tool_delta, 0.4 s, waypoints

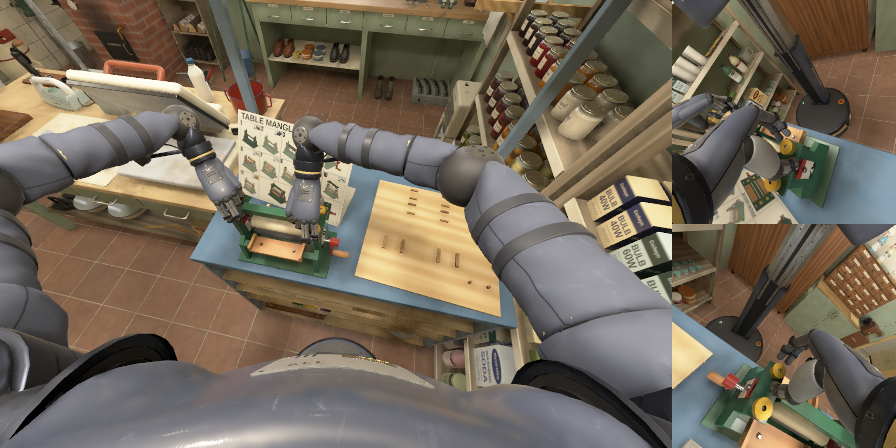R -55 524 310, -1 100 0, -14 0 -99, 36, tips 15 21 125, 24 72 126, 6 72 125, -10 40 62, -22 39 57. L -281 523 359, 0 100 0, -60 0 80, 35, tips 15 -21 125, 24 -71 125, 6 -72 125, -10 -40 61, -22 -40 55. Base. Camera 746, 0 85 52, 100 0 0

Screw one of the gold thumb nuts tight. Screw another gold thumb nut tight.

R501500500500501459499t500500500i500500500m500501500r500500503l501500502 L501500501501499458499t500500500i500500500m500500500r500500503l501501504 B500500500
